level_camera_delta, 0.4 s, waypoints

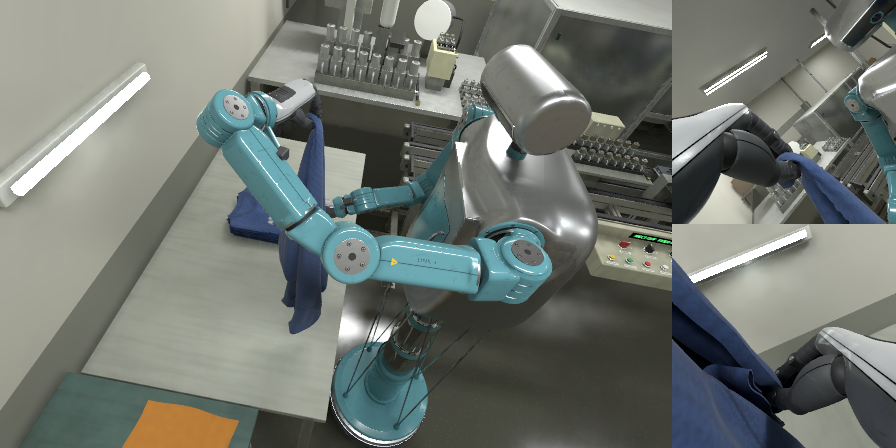R -23 813 728, -59 45 -67, -75 -2 66, 0, tips 15 35 126, 22 51 126, 6 50 127. L 7 402 653, 39 76 52, -44 65 -61, 0, tips 16 -40 125, 20 -51 125, 6 -48 126. Base. Camera 1219, 9 73 68, 99 -13 0

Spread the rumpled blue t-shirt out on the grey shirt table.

R512451537520487496499t503535484i496481491m499486492 L497486453492475501500t503468485i498519491m499512493 B500500500
